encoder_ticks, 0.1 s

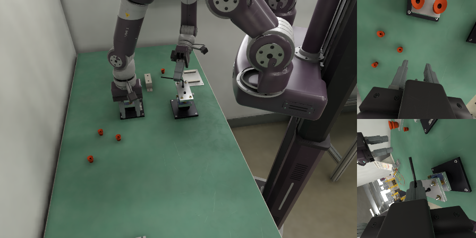R joints 5 61 14 105 -99 -60 89, 378 -23 957, -8 86 -50, 5 -50 -87, 4. L joints 4 45 18 95 0 22 -64, 465 219 947, 0 0 -100, -86 -51 0, 40. Torso joints 833. Base. Camera 74 808 1554, 25 -69 -68, -94 -34 -1
2101,2741,2212,3243,917,1364,3065,4,2097,2559,2256,3127,2049,2294,1321,40,833,0,0,2048

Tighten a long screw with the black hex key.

2105,2737,2223,3254,951,1366,3044,0,2097,2559,2255,3127,2049,2295,1321,40,833,0,0,2048
